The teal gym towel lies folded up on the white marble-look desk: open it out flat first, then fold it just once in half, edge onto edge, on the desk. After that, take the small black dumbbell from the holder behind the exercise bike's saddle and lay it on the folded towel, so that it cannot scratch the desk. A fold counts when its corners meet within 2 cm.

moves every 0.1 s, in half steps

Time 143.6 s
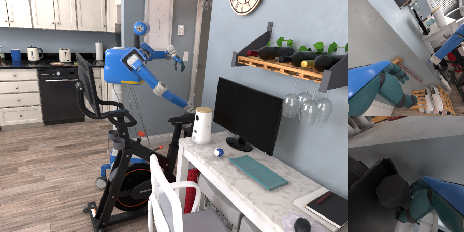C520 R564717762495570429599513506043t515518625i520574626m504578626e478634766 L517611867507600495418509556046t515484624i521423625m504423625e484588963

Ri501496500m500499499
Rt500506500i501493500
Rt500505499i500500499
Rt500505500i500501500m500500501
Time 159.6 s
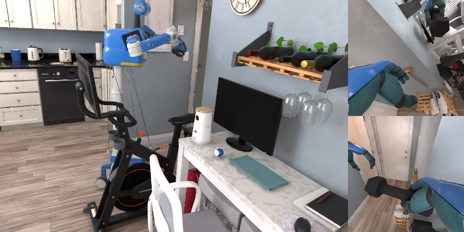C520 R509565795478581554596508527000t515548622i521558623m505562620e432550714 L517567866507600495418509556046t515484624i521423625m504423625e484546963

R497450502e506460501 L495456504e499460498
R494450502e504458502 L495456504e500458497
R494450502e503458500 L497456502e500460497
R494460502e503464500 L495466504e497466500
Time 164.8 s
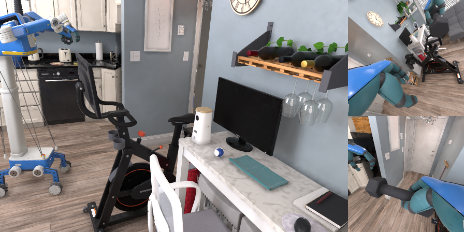C520 R280555780465581547587508549000t515548622i520558623m505562621e228538684 L270557851508600497406509534046t515484624i521423625m504423625e219534938

B440492508
B443493508
B446493508
B449493508
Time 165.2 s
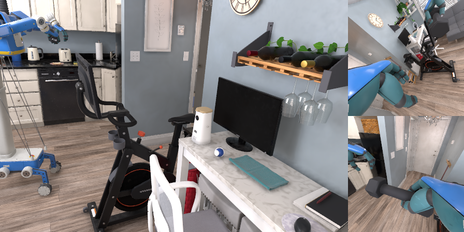C520 R257555775464581546585508551000t515548622i520558623m505562621e207538678 L246557847508600498406509532046t515484624i521423625m504423625e192534932

B452493507
B454493507
B457494506
B463495505
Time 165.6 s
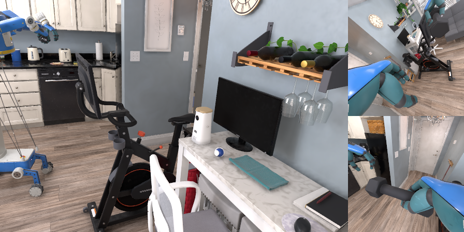C520 R240555771464581545584508553000t515548622i520558623m505562621e191538673 L227557842508600498405509530046t515484624i521423625m504423625e170534926

B465496505
B469496505
B473496504
B478497503
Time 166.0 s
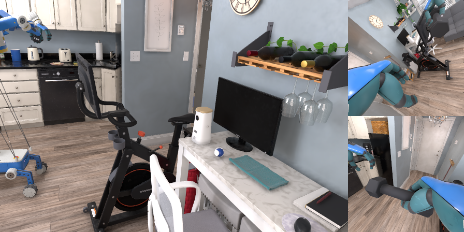C520 R228555768463581545584508554000t515548622i520558623m505562621e179538669 L214557839509600498405509529046t515484624i521423625m504423625e156534922

B481498503
B485498502
B489498502
B494499501
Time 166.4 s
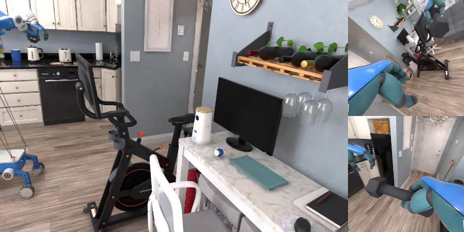C520 R222555767463581545583508555000t515548622i520558623m505562621e174538667 L208557838509600498404509528046t515484624i521423625m504423625e148534920

hold
Rt506515494i500485494m500499499 B500498500
B502495499
B505492499
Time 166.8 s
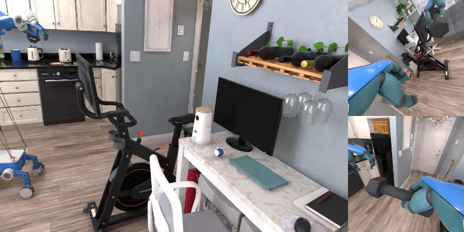C520 R223555767463581544583508555000t514547622i519558623m505562620e174538666 L209557837508600498405509528046t515484624i521423625m504423625e148534919

B507489498
B508485497
B509481497
B511477497
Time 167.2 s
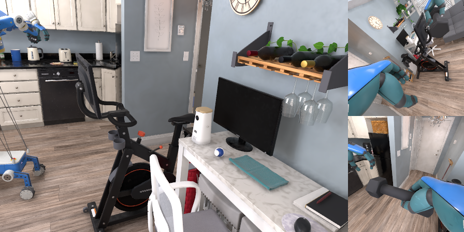C520 R228555760463582545584509554000t514547622i519558623m505561620e177538660 L214557831508600497405509529046t515484624i521423625m504423625e154534914

B513474496
B515471495
B516469495
B518465495
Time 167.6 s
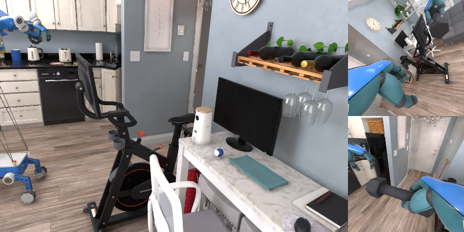C520 R237555747464581545585508553000t514547622i519558623m505561620e184538649 L224557818508600497405509530046t515484624i521423625m504423625e164534902

B520462494
B521460493
B522457493
B524453493
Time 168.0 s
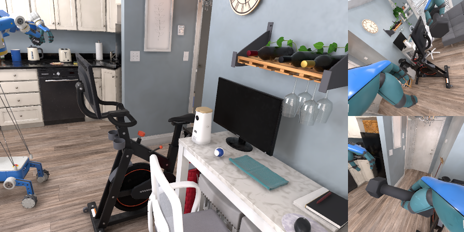C520 R249555730465581546586508551000t514547622i519558623m505561620e194538633 L238557801508600497406509532046t515484624i521423625m504423625e179534887

B525451492
B526449492
B527446491
B528444491
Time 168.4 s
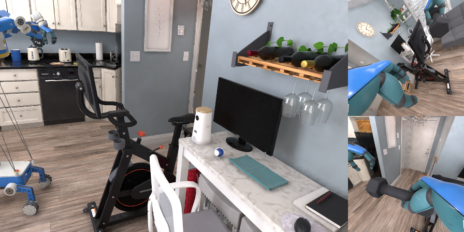C520 R263555706466581547587508549000t514547622i519558623m505561620e206538612 L254557778508600497407509535046t515484624i521423625m504423625e197534866

B529443491
B531441491
B532438490
B531438490
